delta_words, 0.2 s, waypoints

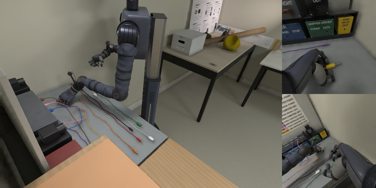R -312 625 1180, 4 50 -86, -100 0 -5, 13, tips 17 27 107, 17 67 108, 6 43 74, -10 40 66, -21 39 59. L -510 788 950, -44 86 28, 54 0 84, 13, tips 17 -27 107, 17 -67 107, 7 -44 74, -10 -40 66, -21 -39 60. Base. Camera 786, 4 59 81, 100 -6 0

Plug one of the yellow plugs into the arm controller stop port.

R left 1 up 1 away 1 tipaway 0t500500500i500500500m500501499r500500500l500500500 L down 1 close 1t500500500i500500499m500500500r500500500l500500500 B500500500
